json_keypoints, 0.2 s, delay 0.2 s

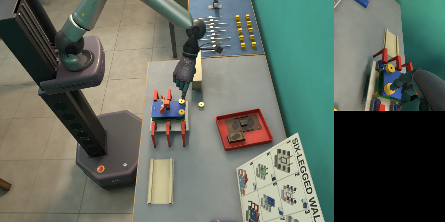R 507 -218 134, -9 5 -100, -50 -87 0, 55, tips 15 -1 125, 16 96 125, 7 43 74, -10 40 66, -21 40 59. Base. Camera 426 -918 972, -2 58 -81, 98 -13 -12
{"arm": {"points": [517.1, -224.1, 253.3, 525.5, -185.5, 133.9, 488.2, -250.7, 133.9], "thumb": [15.1, -0.6, 124.6], "index": [15.7, 95.6, 125.3], "middle": [6.6, 43.3, 73.7], "ring": [-10.1, 40.2, 66.0], "little": [-21.1, 39.5, 59.2]}, "base": [0.0, 0.0, 0.000]}

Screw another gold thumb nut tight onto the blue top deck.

{"arm": {"points": [489.6, -250.4, 257.1, 500.5, -223.6, 137.1, 471.9, -273.8, 137.2], "thumb": [15.0, 10.4, 124.6], "index": [14.6, 83.0, 125.4], "middle": [6.6, 43.2, 73.3], "ring": [-10.2, 40.2, 65.9], "little": [-21.5, 39.7, 58.8]}, "base": [0.0, 0.1, 0.000]}
